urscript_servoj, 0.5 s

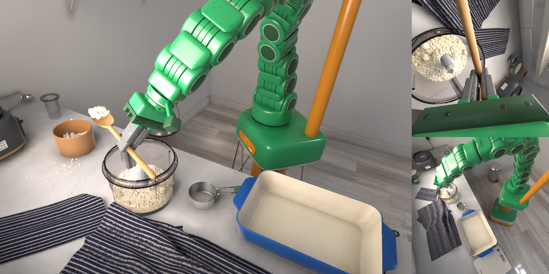R joints -29 8 -12 22 -6 13 118, 658 368 178, 60 -1 -80, 76 33 56, 11. Camera 657 900 555, -27 -78 -56, -95 30 5
servoj([-0.5047, 0.1339, -0.2036, 0.3870, -0.0981, 0.2283, 2.0598])
rq_move(226)

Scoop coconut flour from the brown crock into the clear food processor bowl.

servoj([-0.6633, 0.1208, -0.2241, 0.4185, -0.0316, 0.1997, 2.0341])
rq_move(254)
